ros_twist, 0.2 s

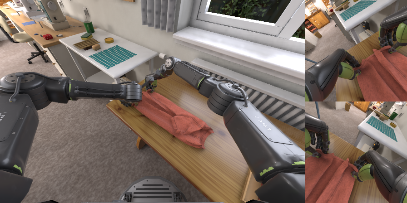R 627 16 18, -19 13 -97, 61 79 -1, 8, tips 15 33 125, 21 57 126, 4 55 126, -13 54 122, -28 56 110. L 525 99 18, 15 -17 -97, -73 -69 1, 6, tips 16 -34 125, 21 -54 126, 4 -56 126, -13 -55 122, -28 -55 109. Base. Head 0 49. Camera 100 0 515, 66 0 -75, 0 -100 0

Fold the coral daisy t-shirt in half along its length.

right_twist: {linear: {x: -0.001, y: -0.002, z: 0.000}, angular: {x: 0.00, y: 0.00, z: 0.00}}
right_gripper: {position: 0.000}
right_thumb: {thumb_x: 0.002, thumb_y: 0.007, thumb_z: 0.002}
right_index: {index_x: 0.000, index_y: -0.018, index_z: 0.001}
right_middle: {middle_x: 0.000, middle_y: -0.017, middle_z: 0.001}
right_ring: {ring_x: 0.000, ring_y: -0.016, ring_z: 0.000}
right_little: {little_x: -0.003, little_y: -0.019, little_z: -0.005}
left_twist: {linear: {x: -0.005, y: -0.006, z: 0.001}, angular: {x: 0.00, y: 0.00, z: 0.00}}
left_gripper: {position: 0.000}
left_thumb: {thumb_x: -0.002, thumb_y: 0.005, thumb_z: 0.000}
left_index: {index_x: 0.001, index_y: 0.016, index_z: -0.005}
left_middle: {middle_x: 0.000, middle_y: 0.016, middle_z: -0.003}
left_ring: {ring_x: 0.000, ring_y: 0.018, ring_z: 0.000}
left_little: {little_x: -0.001, little_y: 0.016, little_z: 0.000}
cmd_vel: {linear: {x: 0.000, y: 0.000}, angular: {z: 0.00}}
head: {pan: 0.00, tilt: 0.00}
